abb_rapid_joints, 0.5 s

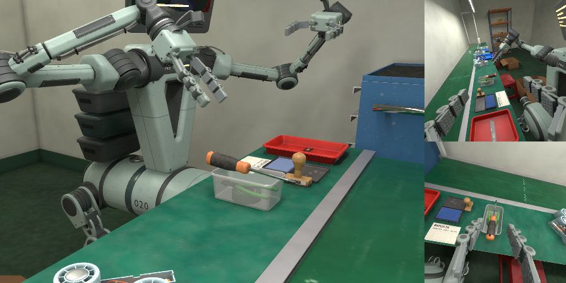R joints 139 90 -101 140 -95 87 51, 446 -320 213, 69 -1 -73, -1 -100 0, 56. L joints 71 48 -32 93 -43 84 -36, 499 116 339, -14 -95 -28, -99 11 9, 116. Torso joints 230. Camera 871 -1003 335, -50 82 -27, 85 52 1
T_ROB_R: MoveAbsJ [138.6,90.5,-101.2,140.4,-95.0,86.7,50.7], vmax, fine, tool0;
T_ROB_R: g_MoveTo 55.7;
T_ROB_L: MoveAbsJ [71.0,47.9,-31.6,93.3,-43.1,84.3,-35.7], vmax, fine, tool0;
T_ROB_L: g_MoveTo 116.0;
Set_torso [230.0];

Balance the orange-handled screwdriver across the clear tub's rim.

Stop;
